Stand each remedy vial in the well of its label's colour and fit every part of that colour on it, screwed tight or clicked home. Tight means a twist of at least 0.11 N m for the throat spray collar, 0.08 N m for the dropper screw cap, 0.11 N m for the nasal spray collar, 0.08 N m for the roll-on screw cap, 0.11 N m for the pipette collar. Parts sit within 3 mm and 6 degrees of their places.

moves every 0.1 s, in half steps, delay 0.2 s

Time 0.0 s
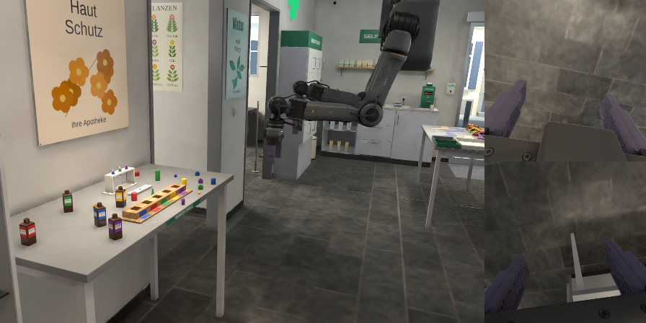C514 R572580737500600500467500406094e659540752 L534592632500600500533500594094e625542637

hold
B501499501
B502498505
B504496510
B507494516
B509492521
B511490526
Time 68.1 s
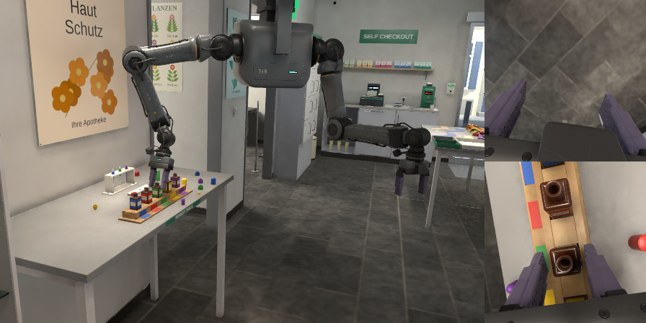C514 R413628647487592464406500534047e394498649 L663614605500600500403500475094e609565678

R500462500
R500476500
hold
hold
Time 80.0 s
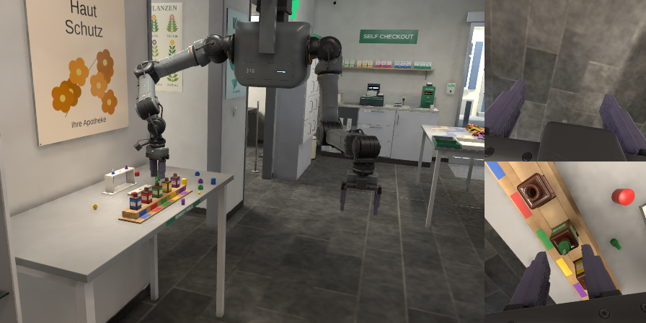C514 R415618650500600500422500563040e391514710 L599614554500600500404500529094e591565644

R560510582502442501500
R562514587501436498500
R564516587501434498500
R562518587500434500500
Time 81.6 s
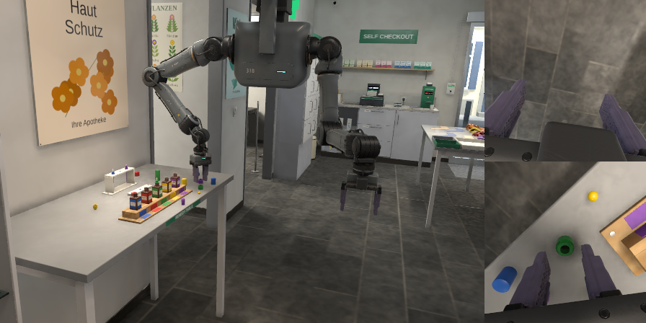C514 R454638704500600500422500437040e396517728 L599614554500600500404500529094e591565644

R500500500
R501510498
R501520498
R501532498
R501540498
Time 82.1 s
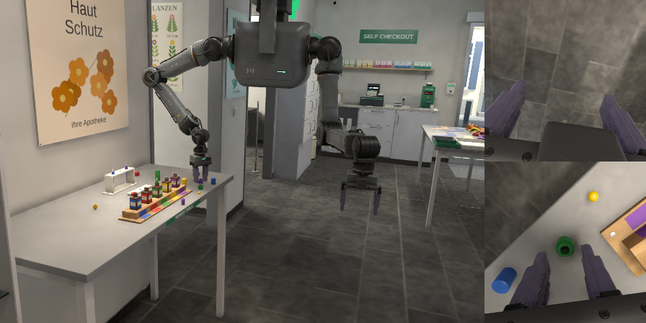C514 R454639704500600500422500437040e397518728 L599615554500600500404500529094e591565644

R502532499
R502518499
hold
R500502500
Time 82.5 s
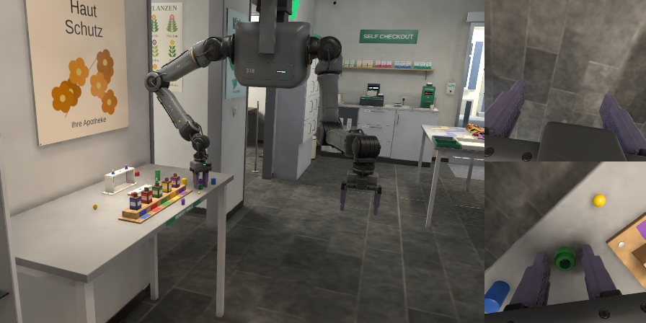C514 R454646703500600500422500438040e399524727 L599614554500600500404500529094e591565644

R500500500500500500460
hold
hold
hold
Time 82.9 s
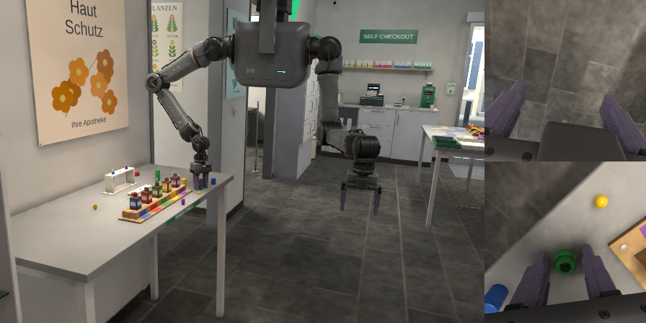C514 R454647703500600500422500437035e400524727 L599614554500600500404500529094e591565644

hold
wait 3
R499490498
R494478492500498500500
R483462479500494500500
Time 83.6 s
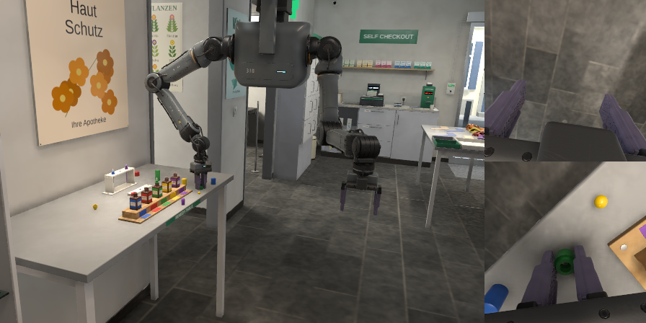C514 R454647703500600500422500437024e400524727 L599614554500600500404500529094e591565644

R473450465500490500500
R461444447500482500500
R455442439500472500500
R450442434500468500500
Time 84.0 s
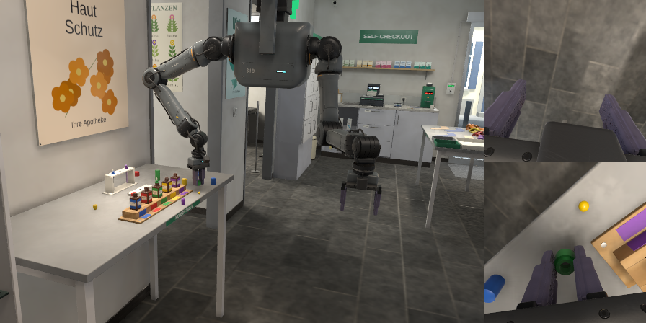C514 R451639699500600500425500434024e396518726 L599614554500600500404500529094e591565644

R449444431500468500500
R448450429502468501500
R446456426502468501500
R443464423500468500500
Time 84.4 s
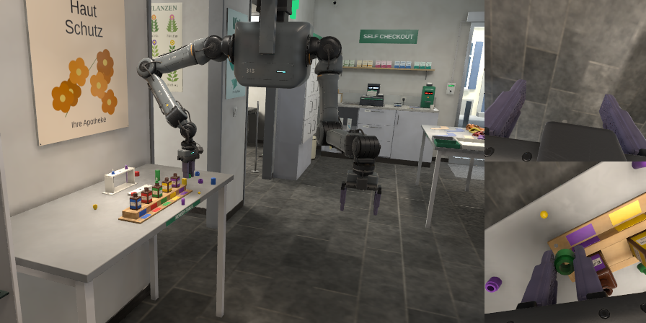C514 R440626684500600499442499419024e391509722 L599615554500600500404500529094e591565644

R441470423500468500500
R442474421500468500500
R442476421500470500500
R446482426500474500500
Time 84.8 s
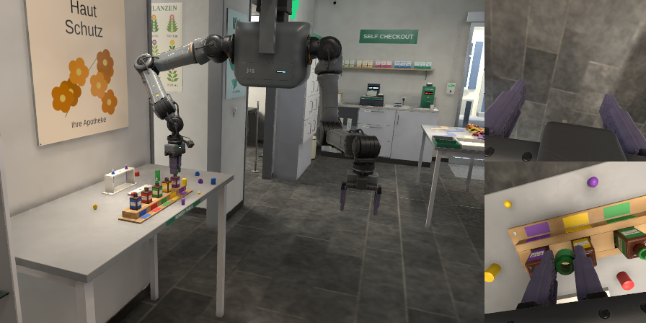C514 R428618668500600500464500407024e390506717 L599615554500600500404500529094e591565644

R452490434502482501500
R467510455500490500500
R482528474500496500500
R492532491499498502500
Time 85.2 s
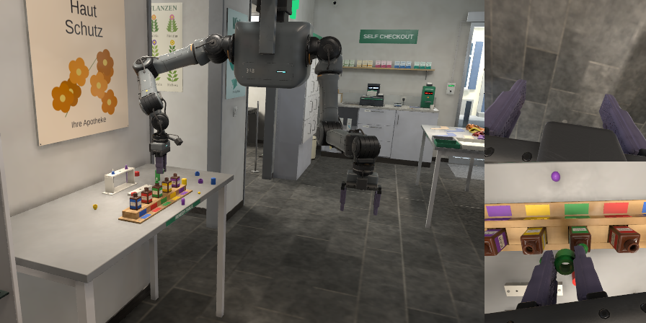C514 R415614650500600500483500401024e390510710 L599614554500600500404500529094e591565644

R499526498
R499516502
hold
hold
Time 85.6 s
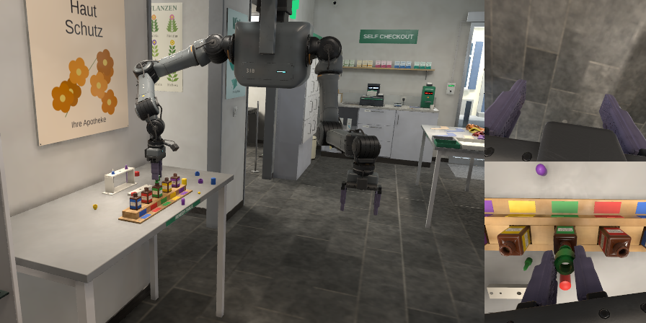C514 R413620648500600500484500401024e391514708 L599614554500600500404500529094e591565644

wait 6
R501500498
R501502498
R501506498
R502510499
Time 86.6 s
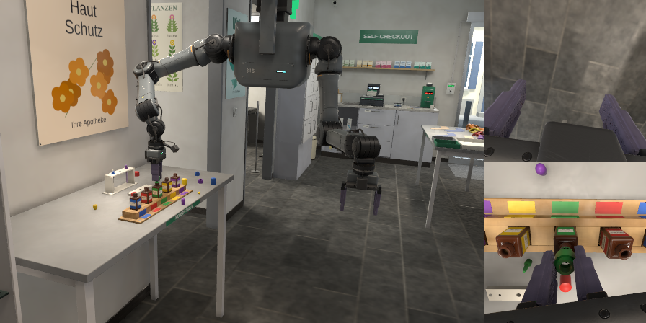C514 R413621648500600500484500401024e391514708 L599614554500600500404500529094e591565644

R500510500
R500508500
R500506500
R502502501
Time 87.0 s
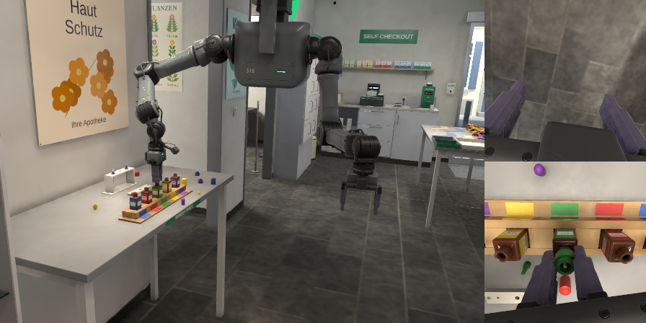C514 R414623648500600500484500401024e392515708 L599614554500600500404500529094e591565644

hold
hold
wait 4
R500504500
R500506500
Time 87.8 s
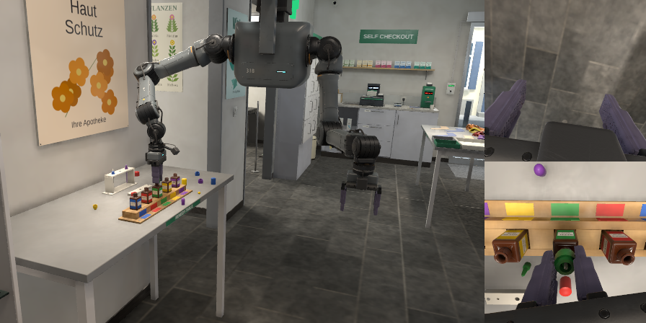C514 R414623648500600500484500401024e392515708 L599614554500600500404500529094e591565644

R500504500
hold
hold
R501502498500536500500
R501504498500576500500
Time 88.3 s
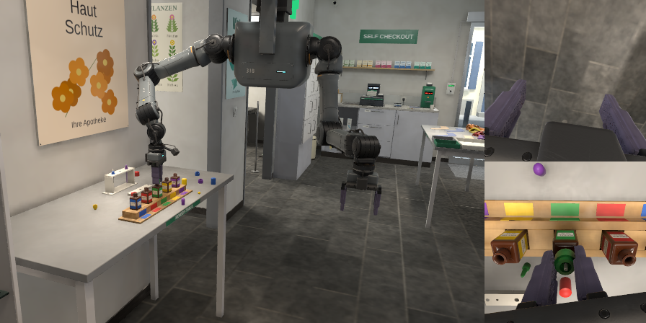C514 R414624648500600500484500401024e392516708 L599614554500600500404500529094e591565644

R500504500500598500500
R500502500500608500500
R500502500500614500500
R500502500500616500500
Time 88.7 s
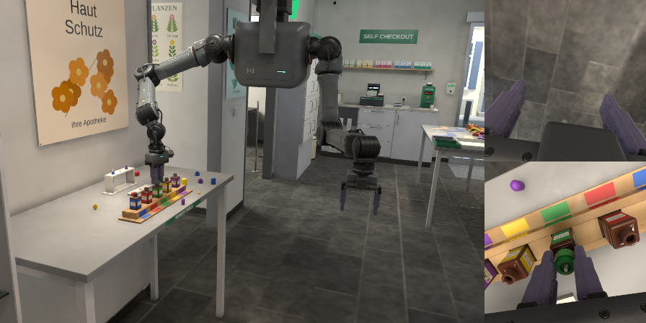C514 R414624648500600500440500420024e393517708 L599614554500600500404500529094e591565644

R500502500500614500500
R500502500500614500500
R500502500500616500500
R500502500500616500500e503506503
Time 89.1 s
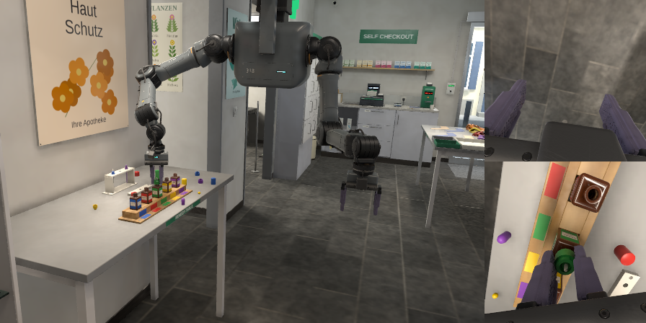C514 R413624648500600500400500494024e393519709 L599615554500600500404500529094e591565644

R500502500500616500500
R502502501500614500500
R502502501500614500500
R502502501500614500500
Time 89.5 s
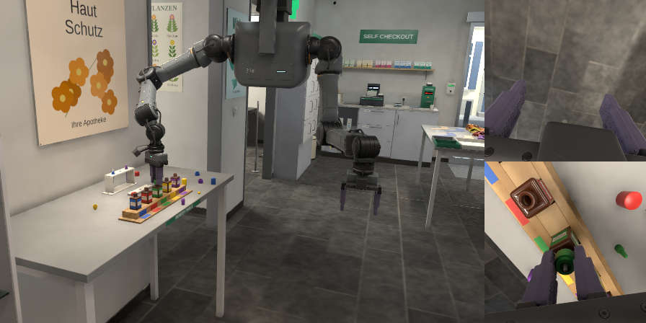C514 R413624648500600500440500580024e395521711 L599615554500600500404500529094e591565644

R502502501500616500500
R502502501500616500500
R502502501498614499500
R502502499498614499500
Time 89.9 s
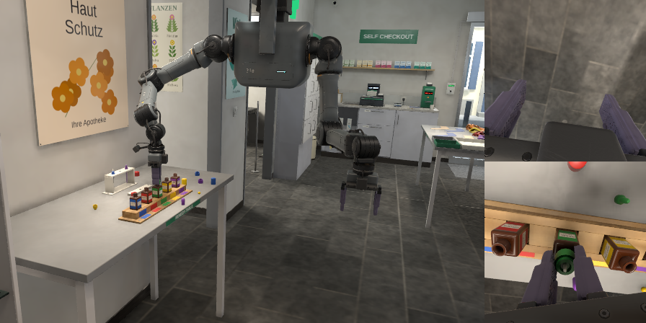C514 R413624648500600500524500597024e396524712 L599615554500600500404500529094e591565644

R502502499500616500500
R502502499500616500500
R502502499498614499500
R502502499498614499500
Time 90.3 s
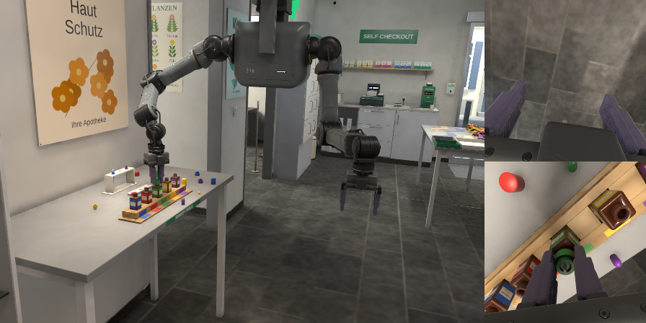C514 R413624648500600500585500553024e398526714 L599615554500600500404500529094e591565644

R502502499498616499500
R501502498500616500500
R501500498500614500500
R501500498498614499500
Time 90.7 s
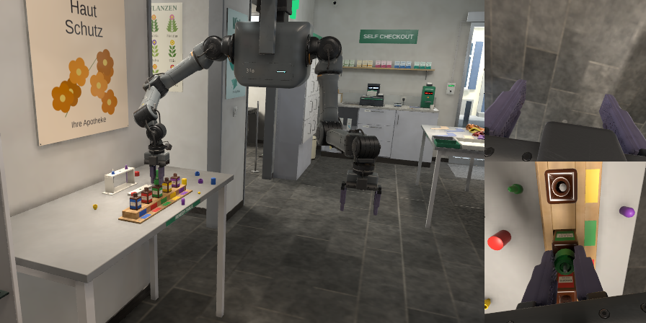C514 R414625648499600500595501469024e400530716 L599614554500600500404500529094e591565644

R501502498498604499500
R501500498500586500500
R501500498500550500500
hold
